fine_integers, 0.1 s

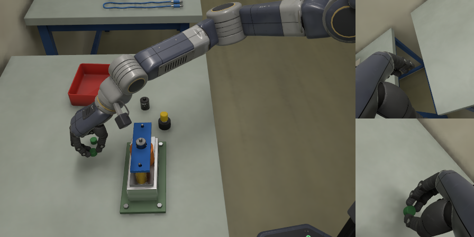R 654 -240 73, 0 0 -100, 100 5 0, 11, tips 16 34 124, 24 61 125, 6 59 125, -10 40 60, -21 39 54. L 413 302 276, 0 0 -100, -100 0 0, 96, tips 15 12 123, 21 -106 124, 4 -106 125, -13 -107 122, -28 -104 102. Base. Camera 540 358 760, -12 -69 -71, -98 18 -1
65446,-24015,7340,21593,22743,-14,1101,1554,3381,12411,2387,6069,12520,573,5895,12530,-986,3985,5975,-2117,3930,5413,41320,30213,27615,22218,-22206,15,9600,1504,1199,12308,2110,-10567,12423,401,-10621,12530,-1255,-10690,12154,-2815,-10437,10222,0,0,0

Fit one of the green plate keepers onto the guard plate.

62865,-21378,11180,20790,23486,-22,0,1654,4781,12011,2267,5440,12330,562,5274,12253,-987,4082,5766,-2117,4030,5213,41290,30227,27621,22214,-22202,26,9600,1501,1199,12308,2112,-10567,12423,401,-10620,12530,-1257,-10690,12154,-2817,-10437,10223,19,1,2
